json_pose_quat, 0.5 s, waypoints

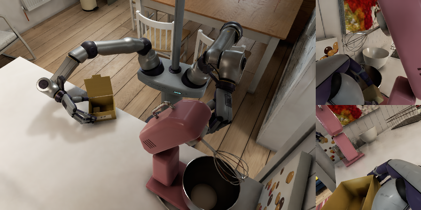R 599 -208 47, -49 75 -43, 84 54 0, 106, tips 17 -14 135, 28 116 137, 6 105 138, -17 105 134. L 659 316 264, 44 -44 -78, -78 -61 -10, 7, tips 16 -29 137, 24 -72 138, 6 -32 78, -11 -28 70. Camera 1096 345 902, -58 -25 -78, -39 92 0
{"right": {"position": [0.599, -0.208, 0.047], "rotation": [0.468, -0.404, -0.744, -0.253], "gripper": 0.106, "thumb": [0.017, -0.014, 0.135], "index": [0.028, 0.116, 0.137], "middle": [0.006, 0.105, 0.138], "ring": [-0.017, 0.105, 0.134]}, "left": {"position": [0.659, 0.316, 0.264], "rotation": [0.102, 0.842, -0.427, 0.313], "gripper": 0.007, "thumb": [0.016, -0.029, 0.137], "index": [0.024, -0.072, 0.138], "middle": [0.006, -0.032, 0.078], "ring": [-0.011, -0.028, 0.070]}}

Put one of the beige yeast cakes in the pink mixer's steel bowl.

{"right": {"rotation": [0.469, -0.405, -0.744, -0.251], "gripper": 0.092, "thumb": [0.017, -0.004, 0.138], "index": [0.028, 0.112, 0.138], "middle": [0.005, 0.100, 0.138], "ring": [-0.017, 0.104, 0.134]}, "left": {"position": [0.716, 0.400, 0.231], "rotation": [0.104, 0.888, -0.287, 0.345], "gripper": 0.000, "thumb": [0.018, -0.040, 0.135], "index": [0.023, -0.061, 0.135], "middle": [0.005, -0.032, 0.078], "ring": [-0.011, -0.028, 0.071]}}
